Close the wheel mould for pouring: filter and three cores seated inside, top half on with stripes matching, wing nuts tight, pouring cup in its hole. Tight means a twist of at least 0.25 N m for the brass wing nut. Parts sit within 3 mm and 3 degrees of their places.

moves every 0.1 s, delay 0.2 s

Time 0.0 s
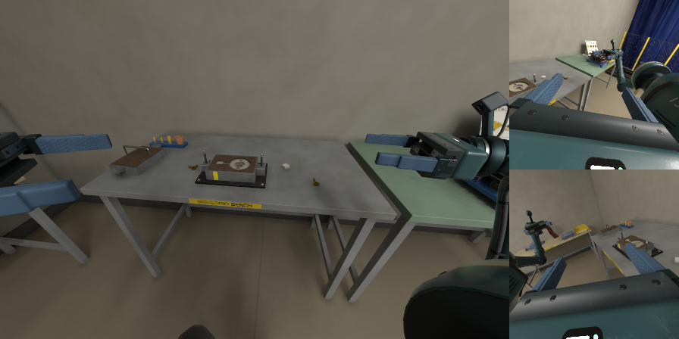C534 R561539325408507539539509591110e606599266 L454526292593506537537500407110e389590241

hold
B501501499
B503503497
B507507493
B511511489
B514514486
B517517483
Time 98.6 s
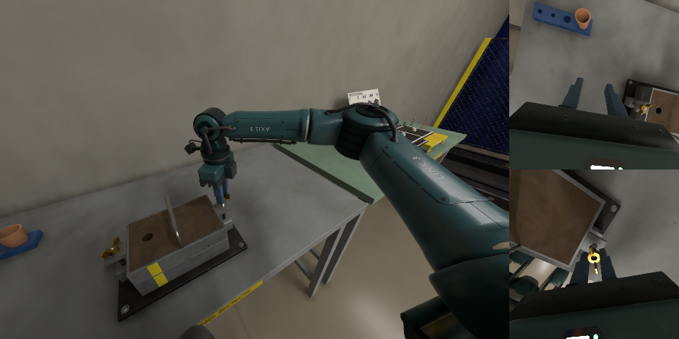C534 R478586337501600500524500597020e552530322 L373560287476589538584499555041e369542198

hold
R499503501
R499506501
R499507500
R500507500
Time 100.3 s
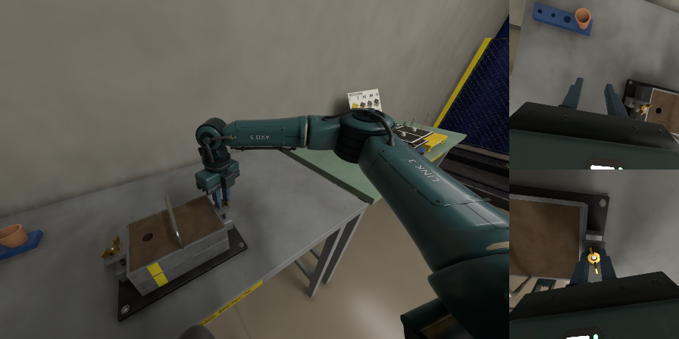C534 R478592338500600500577500564020e552530322 L373561287476589538584499555041e369542198

R501502499499533500500
R501502499499513500500
hold
hold
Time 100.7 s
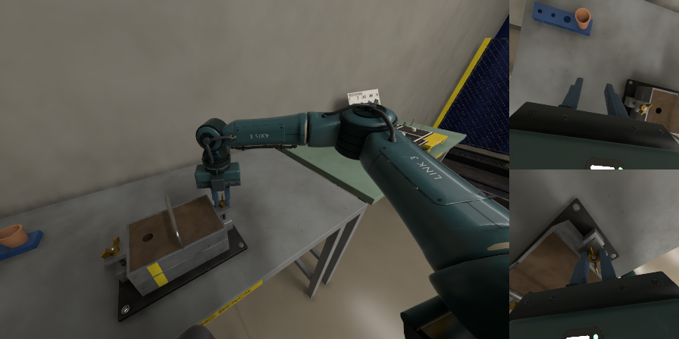C534 R478592338500600500599500510020e552529322 L373561287476589538584499555041e369542198

R501502499500500499540
hold
hold
hold
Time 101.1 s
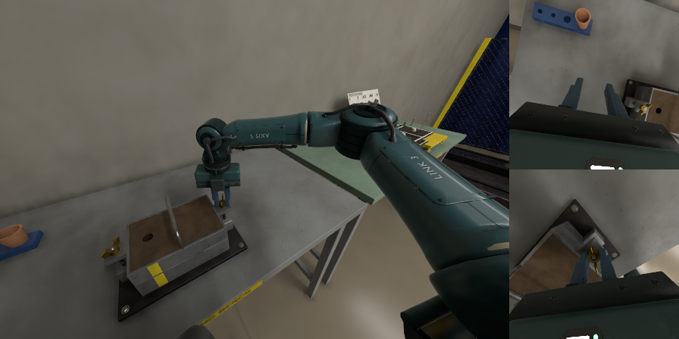C534 R478593337501600500600499510033e551529322 L373561287476589538584499555041e369542198

hold
hold
hold
R500497500
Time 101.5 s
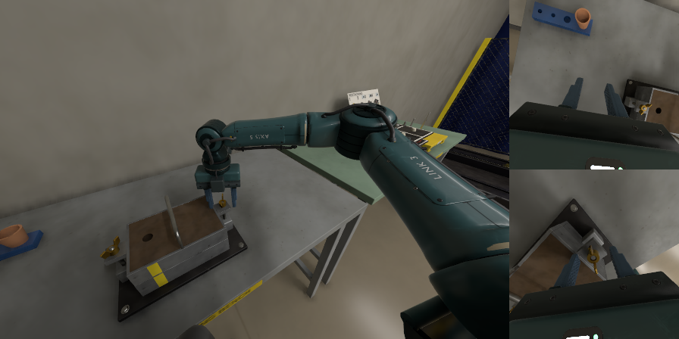C534 R478593337501600500600499509060e551529322 L373561287476589538584499555041e369542198

R500494500
R500493500500501500500
R500494500
R500496500
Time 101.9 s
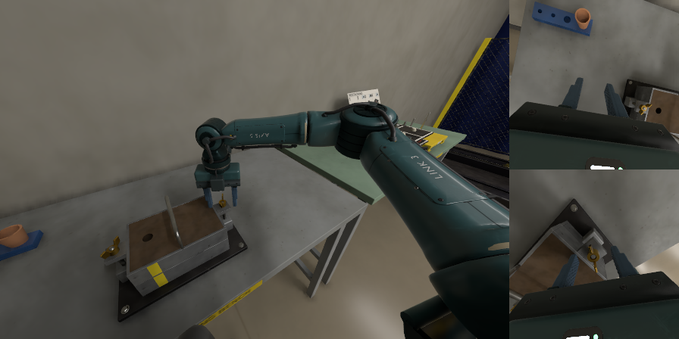C534 R478591337501600500600499509060e551528322 L373561287476589538584499555041e369542198

hold
hold
hold
R492501500
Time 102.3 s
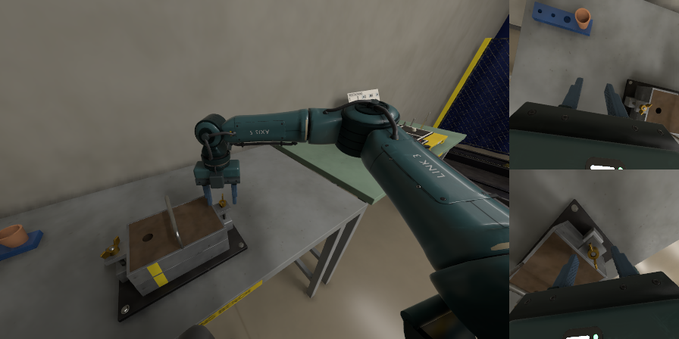C534 R478590337501600500600499508060e551528322 L373561287476589538584499555041e369542198

R485501497500499500500
R489501487500494500500
R495500478500489500500
R490499479500486500500
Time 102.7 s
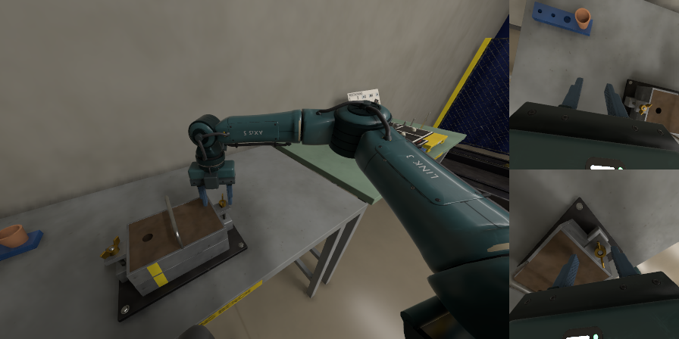C534 R474590334501600500599499514060e548528321 L373561287476589538584499555041e369542198

R481500486500485500500
R477501497500485500500
R478500507500485501500
R486500516500485501500
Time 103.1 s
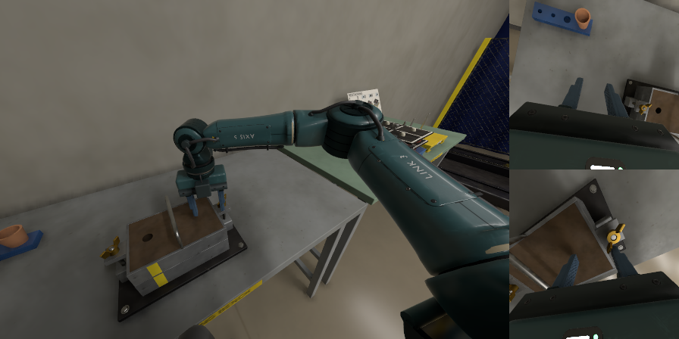C534 R467590329501600500594499533060e542528321 L373561287476589538583499555041e369542198

R496500521500486500500
R509500521500486500500
R519500515500485500500
R526500506501485500500
